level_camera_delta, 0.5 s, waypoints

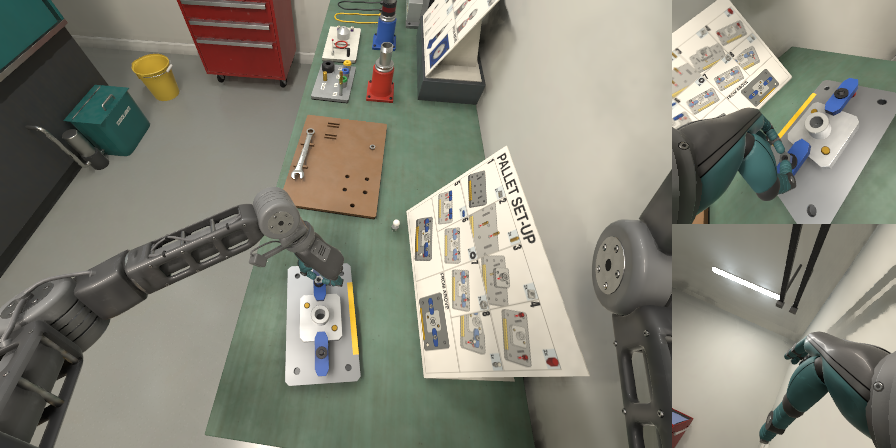R 199 -95 359, -13 37 92, 5 -92 38, 96, tips 15 -12 123, 21 106 124, 4 106 125, -13 107 122. L -37 630 216, -13 99 -1, -94 -11 34, 6, tips 18 -31 107, 18 -60 108, 7 -44 64, -10 -43 57. Base. Head 6 60. Camera 1597, 0 87 50, 100 0 0

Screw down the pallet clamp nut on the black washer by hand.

R500500500i500500500r500500500 L495497499501495497544t498529516i497465517m500501508r500502508 B500500500
